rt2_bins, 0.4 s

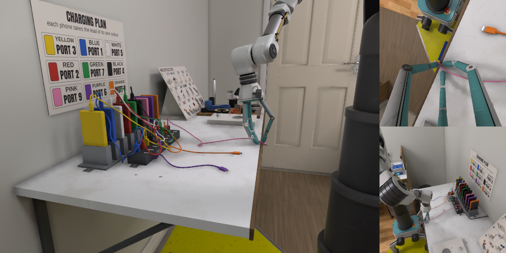R 244 -319 14, -19 2 -98, 97 -12 -20, 18, tips 0 -18 200, 13 -1 201, -13 8 200. Base. Camera 214 562 286, 30 -92 -25, -95 -30 -2

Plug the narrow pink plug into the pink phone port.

0 129 128 129 129 138 134 231 128 130 127 128 135 128 128 128 128 128 128 128
